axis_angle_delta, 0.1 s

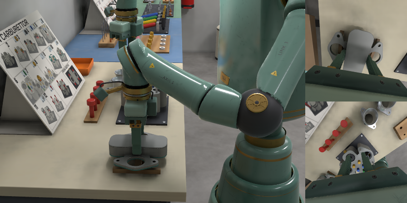R 404 -164 155, 0 0 -100, -72 -70 0, 31. L 439 176 51, 0 0 -100, -28 -96 0, 60. Base. Camera 590 1008 529, -20 -89 -40, -98 22 -1

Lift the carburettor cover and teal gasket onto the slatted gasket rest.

right position: 0.0 2.8 -0.1; rotation: 0.06 0.00 1.00 4.7
left position: 0.0 -0.1 -0.6; rotation: 0.02 -1.00 0.06 0.1; gripper: 5.4
